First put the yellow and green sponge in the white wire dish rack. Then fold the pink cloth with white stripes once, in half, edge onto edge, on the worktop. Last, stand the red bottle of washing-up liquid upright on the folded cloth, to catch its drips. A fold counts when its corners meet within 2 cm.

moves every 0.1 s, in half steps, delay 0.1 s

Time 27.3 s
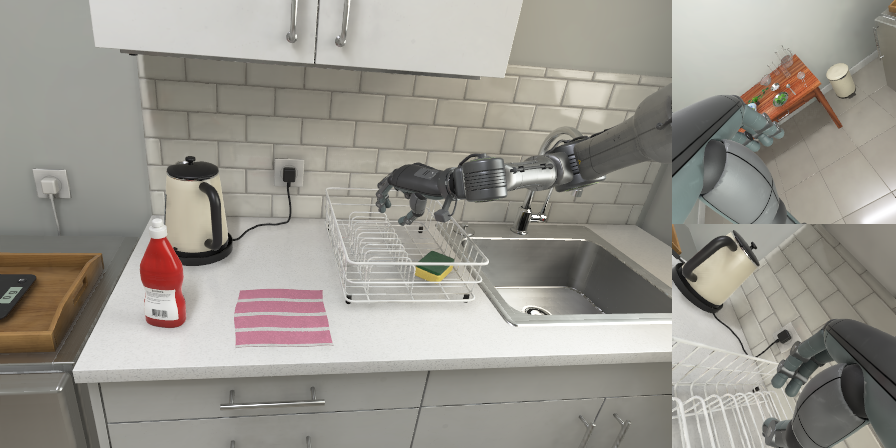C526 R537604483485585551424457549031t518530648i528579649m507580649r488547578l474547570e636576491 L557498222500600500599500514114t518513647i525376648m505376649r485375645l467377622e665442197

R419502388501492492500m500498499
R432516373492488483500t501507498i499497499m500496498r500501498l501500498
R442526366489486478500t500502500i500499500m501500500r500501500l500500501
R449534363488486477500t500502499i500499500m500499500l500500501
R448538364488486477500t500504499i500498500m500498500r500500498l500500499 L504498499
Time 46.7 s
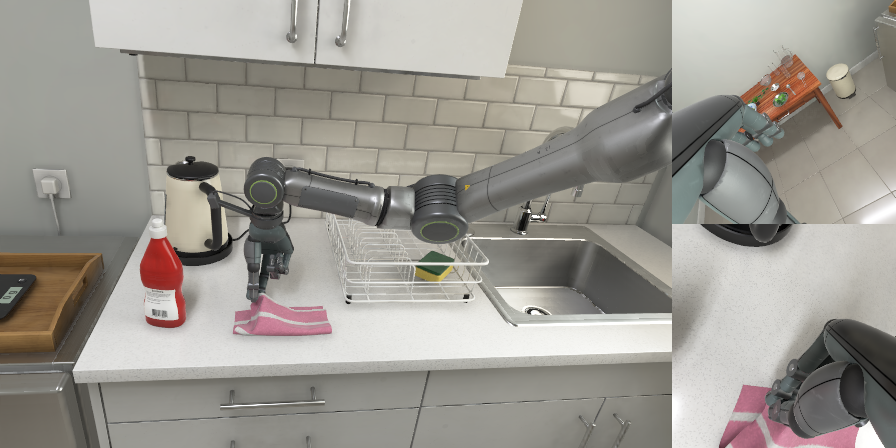C526 R466641446495586449509551586000t518547648i528556648m508560650r488551566l474550560e554585447 L557498222500600500599500514114t518513647i525376648m505376649r485375645l467377622e665443196

R477532480472528506500
R488518487484516505500
hold
hold
hold
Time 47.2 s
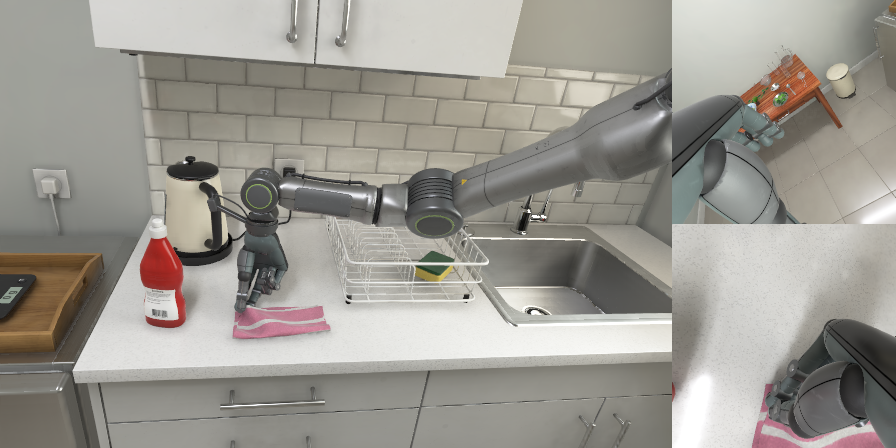C526 R462646443485577438519564574000t518547648i527555648m508560650r488551566l474550560e552582446 L557498221500600500599500514114t518513647i525376648m505376649r485375645l467377622e665443196

hold
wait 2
R503498498
hold
hold
R503498498
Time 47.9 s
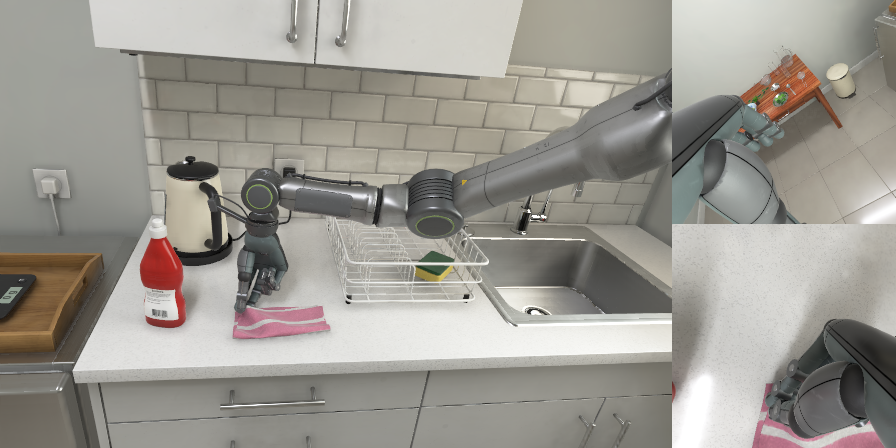C526 R462646443484577438519564574000t518547648i527555648m508560650r488551566l474550560e552582446 L557498221500600500599500514114t518513647i525376648m505376649r485375645l467377622e665443196

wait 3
R502498503
R500500507
R499500508
R498500507
R499498506t501511496i500501500m499497497r500499502l501499502
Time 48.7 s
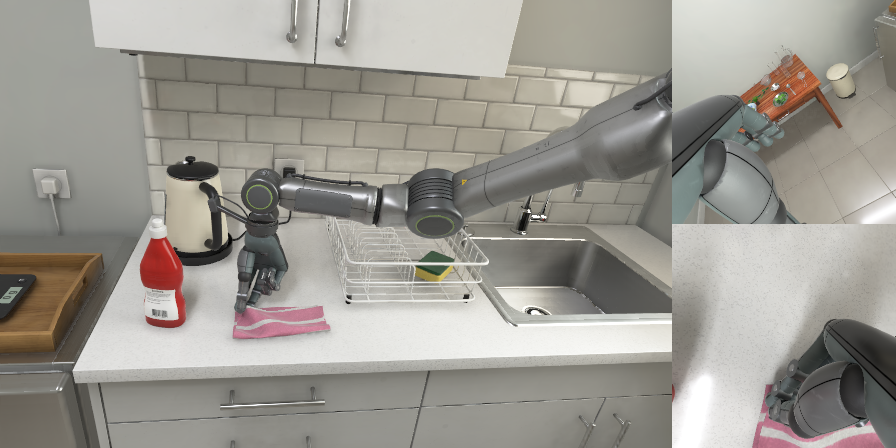C526 R462646444484577438519564574000t518547648i527555648m508560650r488551566l474550560e551582446 L557498221500600500599500514114t518513647i525376648m505376649r485375645l467377622e665443196

R501494504t501497499i502513502m500509499r500499505l501499504
R502490503t500487500i501515501m500517500r500496508l501497508
Rt500485500i502518500m500517499r500498509l500498505
R504490502i500514500m500511500
R504492505t500496500i500508500m500508500r500500503l500500502
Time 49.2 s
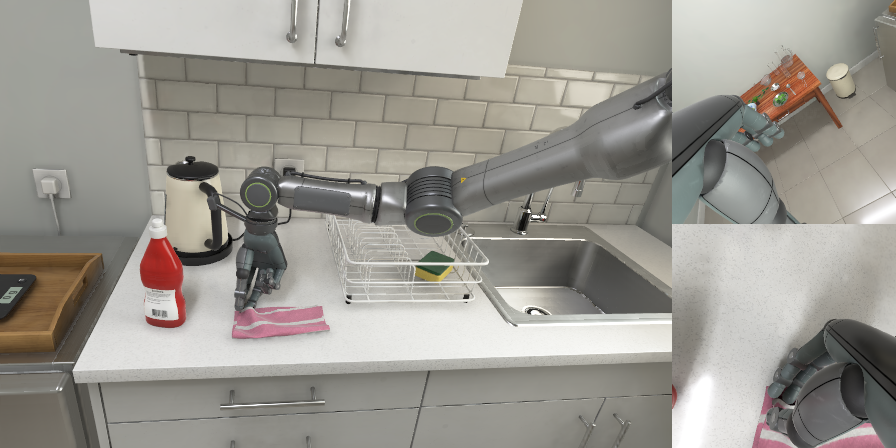C526 R461645444484577438519564574016t518537648i529570649m508572648r488548575l475547568e551581447 L557498221500600500599500514114t518513647i525376648m505376649r485375645l467377622e665443196

R503492510i499503500m500506501r500500502
R500492517l501500502
R499492526m500503501l501500502
R500488530t500498500i500502500m499504501
R501484532t500495500i500506500m500506501l500500501
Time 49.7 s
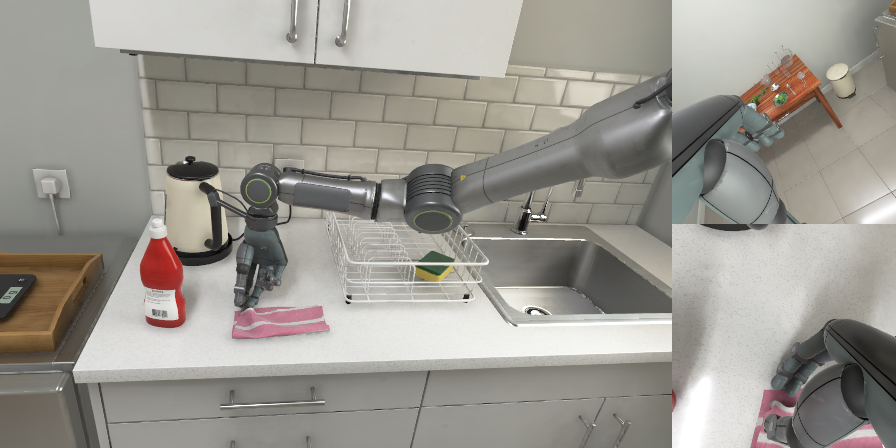C526 R461644447485577438519564574028t518533648i528578649m508580649r488548579l475547570e551580448 L557498221500600500599500514114t518513647i525376648m505376649r485375645l467377622e665443196

R503478530500498500500t500492500i500509500m500506500
R504466525500490500500t500491500i500510500m500507500
R504450522500484500500t500493500m500504500
R504438519501478502500i500503500
R505434516500476500500
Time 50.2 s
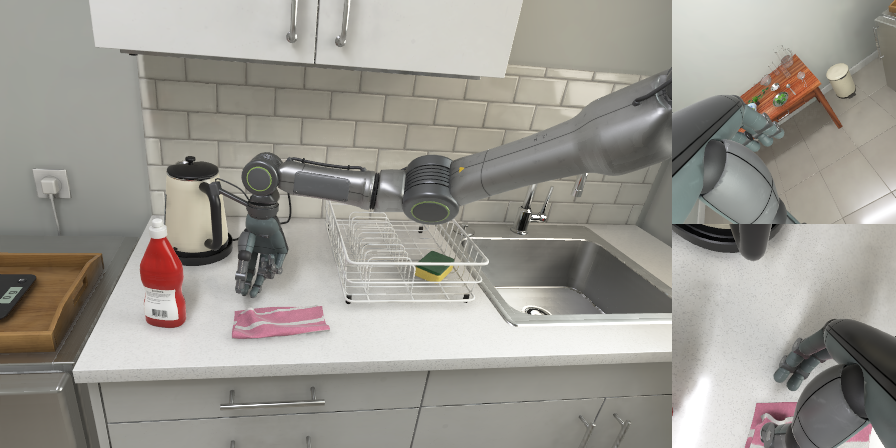C526 R461640452487577437516564575048t518523648i528589649m507589649r488548579l474547571e550576451 L557498221500600500599500514114t518513647i525376648m505376649r485375645l467377622e665443196

R506442511500480500500
R505456506500484500500
R505474504
hold
hold
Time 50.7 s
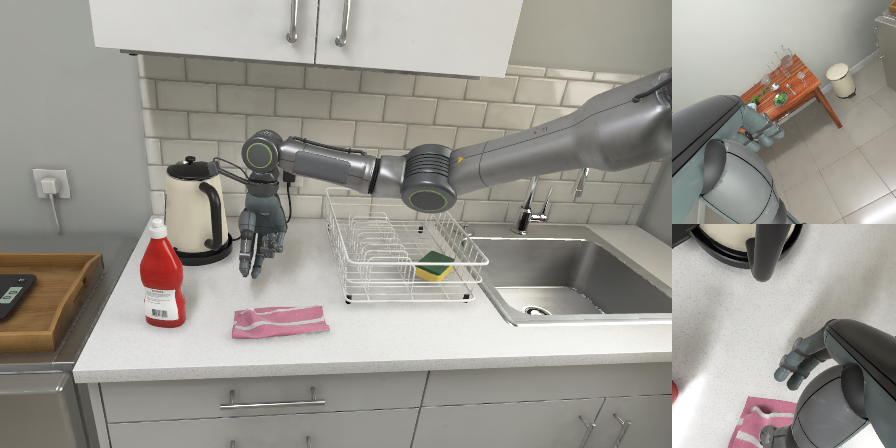C526 R462630455495577436506564577050t518522648i528590649m507589649r488548579l474547571e549573455 L557498221500600500599500514114t518513647i525376648m505376649r485375645l467377622e665443196

hold
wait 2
R502498496501498502500t500503500i500498500m500498500
R502498493504494505500t500506500i500495500m500494500
R505500486508488511500i500492500m500491500
R506502481515482516500t500505500i500495500m500494500
